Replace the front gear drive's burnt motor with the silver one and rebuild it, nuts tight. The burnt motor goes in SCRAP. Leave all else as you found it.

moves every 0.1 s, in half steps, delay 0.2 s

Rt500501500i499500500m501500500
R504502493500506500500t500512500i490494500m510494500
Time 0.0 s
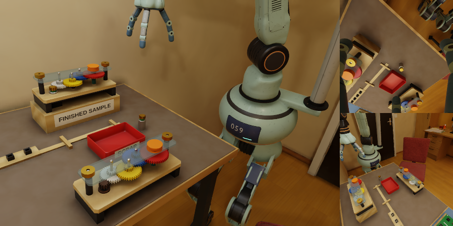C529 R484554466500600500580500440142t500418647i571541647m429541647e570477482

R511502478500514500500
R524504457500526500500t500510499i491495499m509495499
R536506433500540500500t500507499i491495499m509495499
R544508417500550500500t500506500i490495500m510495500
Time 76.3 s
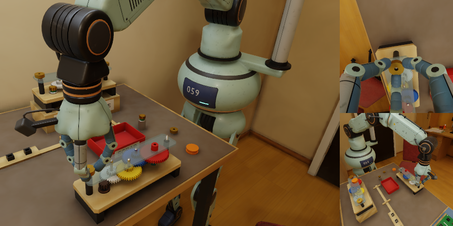C529 R468589348500600501488499599021t500482647i516510647m484509647e506497420

R500498500500384500500t500508496i488492494m512494494
R500498500501382498500t500510496i487491493m513494493
R500498500501382498500t500510495m514494492
R500498500500382500500
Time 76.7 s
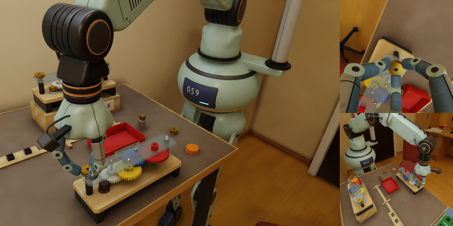C529 R468589347500600500424500565020t500482646i515509647m484508647e506497420

R502498501500382500500m514494493
R502498501501382498500
R499498502501382498500
R499498502501382498500
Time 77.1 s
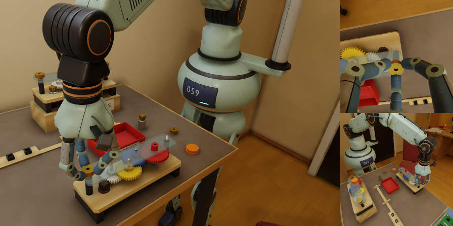C529 R468589347499600500402499483020t500482646i515509647m484509646e506497420

R499498502500382500500
R500498500500380500500
R500498500501380498500
R499498502501382498500
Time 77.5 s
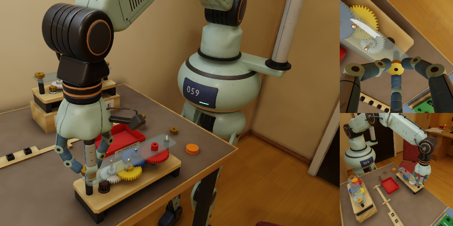C529 R468589347500600500451500413020t500482646i516509647m485509646e506497420

R499498502500384500500
R499498502500384500500
R500498500501382498500
R500498500501380498500
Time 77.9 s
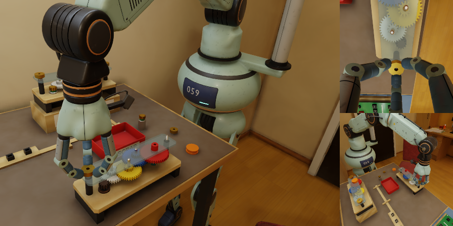C529 R468589347500600500537500407020t500482646i516509647m485509646e506497420

R500498500500382500500
R500498500500380500500
R500498500500384500500m513493493
R498498499500384500500
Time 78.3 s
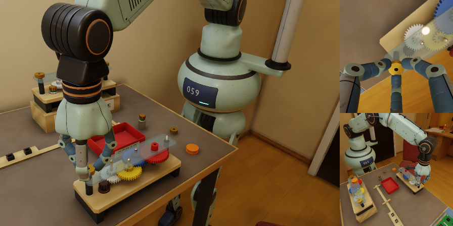C529 R468589348500600500596500471020t500482646i516509647m485509646e506497420

R500498500500382500500
R500498500500390500500
R500498500500432500500
R500498500500474500500
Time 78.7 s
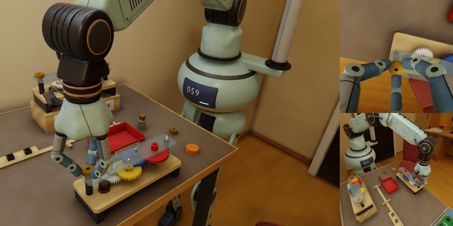C529 R468589348500600500583500555020t500482646i515509647m484509646e506497420

Rt500508497i489493494m511494495
Rt500507498i491494495m509495496
Rt500505498i493495496m507496497
Rt500502499i497498499m503499499
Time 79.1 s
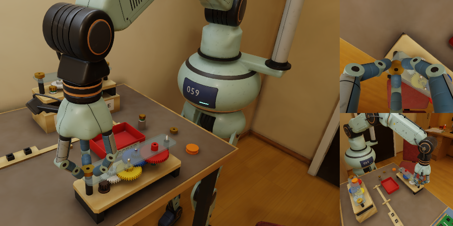C529 R468589348499600500563500578020t500482646i516509647m484509646e506497420

R500500500500506500500t500499500i501500500m499500500
R500500500500528500500t500497500i502501500m498502500
R500500500500556500500t500496499i503502499m497502499
R500500500500582500500
R500500500500600500500t500499500i502501500
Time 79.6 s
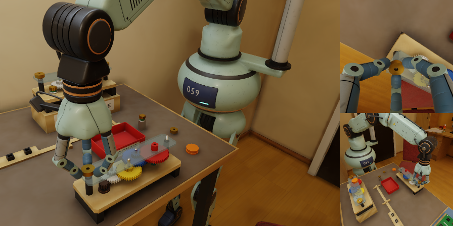C529 R468589348499600500573500568025t500480647i518510647m482510647e506497420

R500500500500608500500i502501500
R500500500499612502500t500500501
R500500500499612502500t500499500
R500500500500610500500t500499500m499500501
